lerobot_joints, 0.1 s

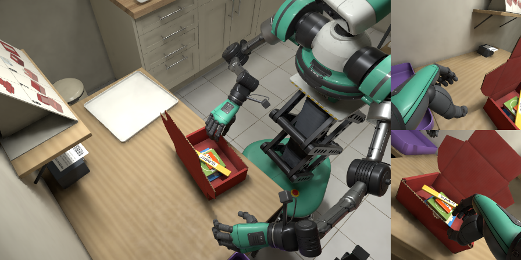R joints 39 33 -45 126 13 -79 44, 498 -49 912, 26 6 -96, 93 24 26, 31, tips 15 25 124, 21 70 125, 4 72 125, -12 71 122, -27 73 109. L joints 60 32 -14 61 79 -72 1, 676 246 988, -3 -69 -72, -98 15 -11, 62, tips 15 -8 125, 21 -85 126, 4 -86 125, -12 -86 121, -28 -88 109. Torso joints 234. Base. Camera 887 446 1785, -30 -52 -80, -85 53 -3
{"right_j1.pos": 39.1, "right_j2.pos": 32.8, "right_j3.pos": -45.5, "right_j4.pos": 125.9, "right_j5.pos": 13.1, "right_j6.pos": -79.4, "right_j7.pos": 43.7, "right_grip.pos": 33, "right_thumb_x.pos": 15.0, "right_thumb_y.pos": 24.6, "right_thumb_z.pos": 123.9, "right_index_x.pos": 20.9, "right_index_y.pos": 69.7, "right_index_z.pos": 125.1, "right_middle_x.pos": 4.0, "right_middle_y.pos": 72.2, "right_middle_z.pos": 124.6, "right_ring_x.pos": -12.2, "right_ring_y.pos": 71.4, "right_ring_z.pos": 121.6, "right_little_x.pos": -27.4, "right_little_y.pos": 73.2, "right_little_z.pos": 109.5, "left_j1.pos": 59.9, "left_j2.pos": 31.6, "left_j3.pos": -14.5, "left_j4.pos": 60.9, "left_j5.pos": 78.9, "left_j6.pos": -71.6, "left_j7.pos": 0.7, "left_grip.pos": 65, "left_thumb_x.pos": 15.0, "left_thumb_y.pos": -8.2, "left_thumb_z.pos": 124.5, "left_index_x.pos": 20.7, "left_index_y.pos": -85.5, "left_index_z.pos": 125.7, "left_middle_x.pos": 4.0, "left_middle_y.pos": -85.7, "left_middle_z.pos": 125.4, "left_ring_x.pos": -12.1, "left_ring_y.pos": -86.4, "left_ring_z.pos": 121.1, "left_little_x.pos": -27.5, "left_little_y.pos": -88.1, "left_little_z.pos": 109.0, "t1.pos": 233.7, "forward.pos": 0.0, "left.pos": 0.0, "turn_left.pos": 0.0}

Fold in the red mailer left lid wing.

{"right_j1.pos": 38.0, "right_j2.pos": 33.2, "right_j3.pos": -45.9, "right_j4.pos": 125.3, "right_j5.pos": 12.1, "right_j6.pos": -77.9, "right_j7.pos": 43.9, "right_grip.pos": 29, "right_thumb_x.pos": 15.4, "right_thumb_y.pos": 26.9, "right_thumb_z.pos": 124.0, "right_index_x.pos": 20.9, "right_index_y.pos": 67.0, "right_index_z.pos": 125.2, "right_middle_x.pos": 4.0, "right_middle_y.pos": 69.8, "right_middle_z.pos": 125.3, "right_ring_x.pos": -12.2, "right_ring_y.pos": 71.4, "right_ring_z.pos": 121.6, "right_little_x.pos": -27.4, "right_little_y.pos": 73.0, "right_little_z.pos": 109.4, "left_j1.pos": 66.1, "left_j2.pos": 26.1, "left_j3.pos": -15.8, "left_j4.pos": 48.9, "left_j5.pos": 76.4, "left_j6.pos": -67.6, "left_j7.pos": 4.4, "left_grip.pos": 65, "left_thumb_x.pos": 15.0, "left_thumb_y.pos": -7.6, "left_thumb_z.pos": 124.5, "left_index_x.pos": 20.7, "left_index_y.pos": -86.0, "left_index_z.pos": 125.7, "left_middle_x.pos": 4.0, "left_middle_y.pos": -85.7, "left_middle_z.pos": 125.4, "left_ring_x.pos": -12.1, "left_ring_y.pos": -86.2, "left_ring_z.pos": 121.1, "left_little_x.pos": -27.5, "left_little_y.pos": -88.1, "left_little_z.pos": 109.0, "t1.pos": 233.7, "forward.pos": 0.0, "left.pos": 0.0, "turn_left.pos": 0.0}
